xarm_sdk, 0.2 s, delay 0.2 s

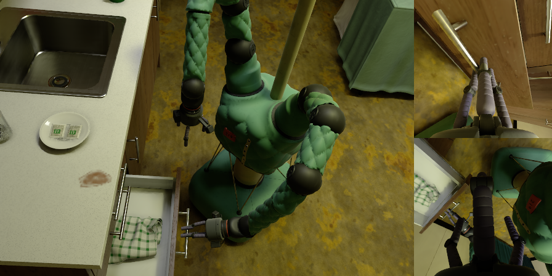R 359 -103 740, 0 0 -100, -82 -57 0, 102. L 566 115 515, 67 -66 -34, 24 -24 94, 19. Camera 983 509 1822, -48 -40 -78, -72 69 8
right.set_servo_cartesian([359.1, -102.7, 740.0, -180.0, -0.3, -55.4])
right.set_gripper_position(848)
left.set_servo_cartesian([566.1, 115.2, 515.3, 109.8, 0.1, 45.3])
left.set_gripper_position(159)

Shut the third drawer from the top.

right.set_servo_cartesian([359.4, -102.8, 739.7, -180.0, -0.2, -55.4])
left.set_servo_cartesian([648.2, 32.0, 513.6, 110.0, 0.1, 45.0])
left.set_gripper_position(0)
